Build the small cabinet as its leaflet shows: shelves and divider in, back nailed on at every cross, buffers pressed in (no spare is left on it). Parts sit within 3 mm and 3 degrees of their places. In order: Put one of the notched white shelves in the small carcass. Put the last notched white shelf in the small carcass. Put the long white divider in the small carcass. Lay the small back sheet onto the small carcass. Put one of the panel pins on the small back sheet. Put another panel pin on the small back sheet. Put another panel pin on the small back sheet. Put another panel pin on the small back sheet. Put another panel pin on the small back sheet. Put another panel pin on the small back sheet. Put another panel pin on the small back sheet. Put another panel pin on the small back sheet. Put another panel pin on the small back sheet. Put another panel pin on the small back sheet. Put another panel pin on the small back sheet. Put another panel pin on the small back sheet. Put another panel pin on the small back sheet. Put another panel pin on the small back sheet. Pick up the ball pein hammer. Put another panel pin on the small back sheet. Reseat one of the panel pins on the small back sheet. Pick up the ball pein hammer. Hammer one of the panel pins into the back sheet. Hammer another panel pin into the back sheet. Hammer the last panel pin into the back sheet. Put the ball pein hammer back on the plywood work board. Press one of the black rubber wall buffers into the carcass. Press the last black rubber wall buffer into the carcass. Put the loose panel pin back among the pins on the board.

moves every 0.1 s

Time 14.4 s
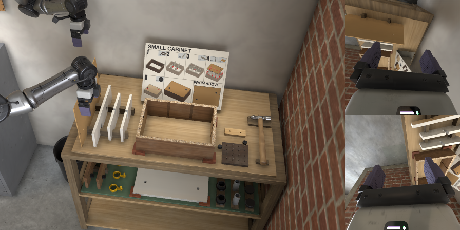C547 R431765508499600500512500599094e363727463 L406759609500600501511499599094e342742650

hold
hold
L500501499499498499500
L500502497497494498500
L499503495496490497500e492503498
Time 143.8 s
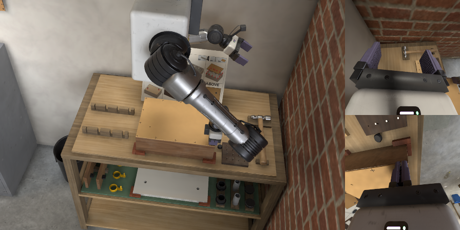C547 R560823513501600500489500401002e573736444 L600764596586544476470505405094e480760614

R497500500
hold
hold
R499501500
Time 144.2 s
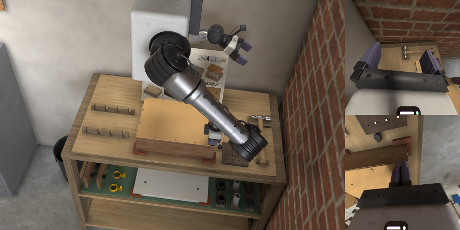C547 R560823514501600500489500401002e573736444 L600764596586544476470506405094e480760614

hold
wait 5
R498500500
hold
R498500500
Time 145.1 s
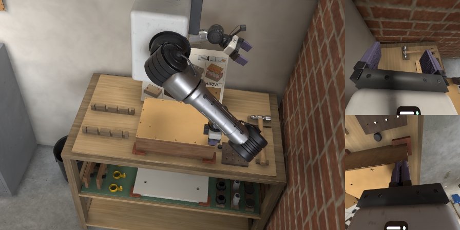C547 R560823514501600500489500401002e573736444 L600764596586544476470505405094e480760614

R498500500
hold
R498500500
hold
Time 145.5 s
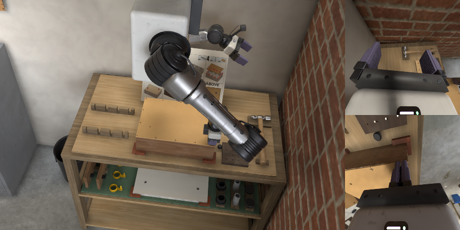C547 R559823514501600500489500401002e573736444 L600764596586544476470506405094e480760614

hold
hold
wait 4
R501499500
R502497500
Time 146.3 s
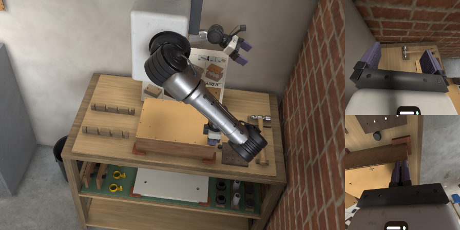C547 R559823514501600500489500401002e573736444 L600764596586544476470505405094e480760614

R502493500
R501491500
R500490500
R500490500
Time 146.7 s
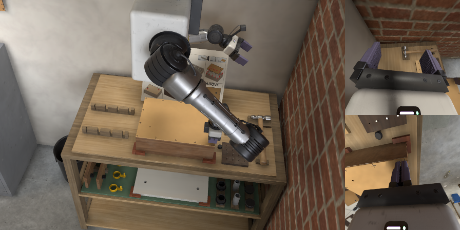C547 R560820513501600500489500401002e574735443 L600764596586544476470505405094e480760614

R497493499
R493497498
R492501497
R494501498
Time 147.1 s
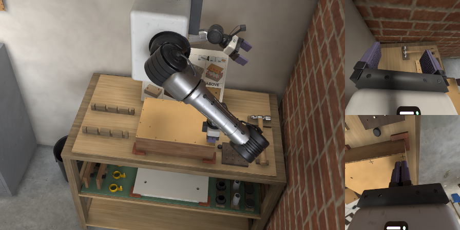C547 R558818513501600500489500401002e574735442 L600764596586544476470505405094e480760614

R497500499
hold
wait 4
R500501499
R500502499
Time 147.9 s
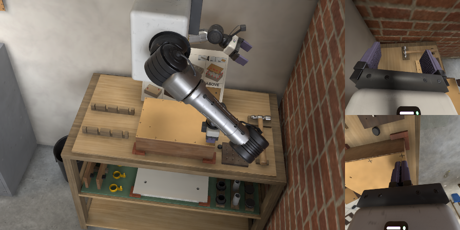C547 R557818512501600500489500401002e573735442 L600764596586544476470506405094e480760614

R501503499
R501503499
R500503499
R500503499
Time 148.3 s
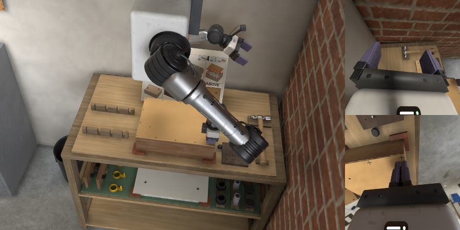C547 R557820512501600500489500401002e573735442 L600764596586544476470506405094e480760614

R500503499
R500503500
R500504500
R500504500
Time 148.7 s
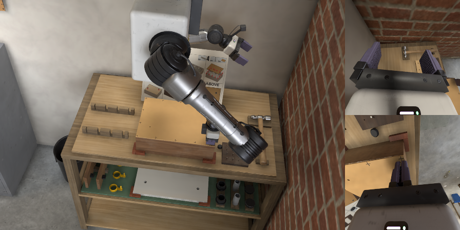C547 R557821512501600500489500401002e573736442 L600764596586544476470505405094e480760614

R500503500
R500502500
R500500500
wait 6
R499501500
R499502500
R499502499
R499503499
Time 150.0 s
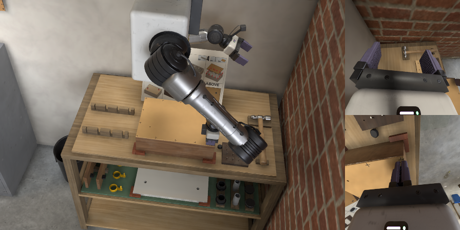C547 R557822512501600500489500401002e572736442 L600764596586544476470506405094e480760614

R499504499
hold
R499505499
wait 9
R499506499
hold
hold
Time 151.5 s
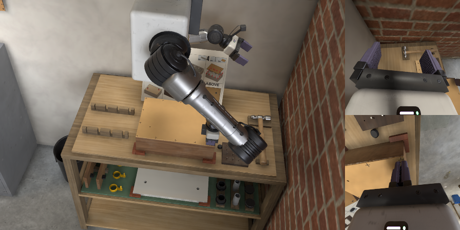C547 R557822512502600500490500401002e572736442 L600764596586544476470505405094e480760614

R499506498
hold
hold
hold
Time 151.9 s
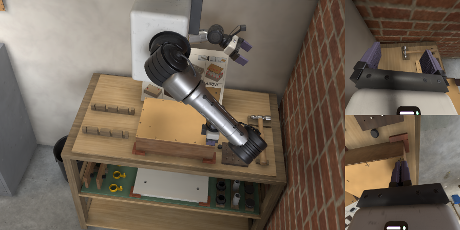C547 R557822512502600500490500401002e572736442 L600764596586544476470505405094e480760614

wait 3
R499507498
hold
R498508499
R498507499
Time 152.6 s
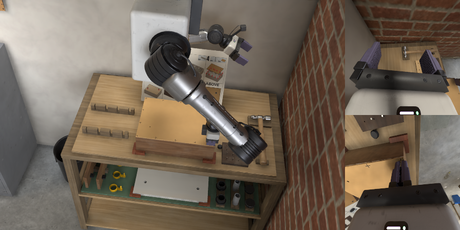C547 R558822512502600500490500401002e572736442 L600764596586544476470506405094e480760614

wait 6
R497507499
hold
R496507499
hold
R495507499
hold
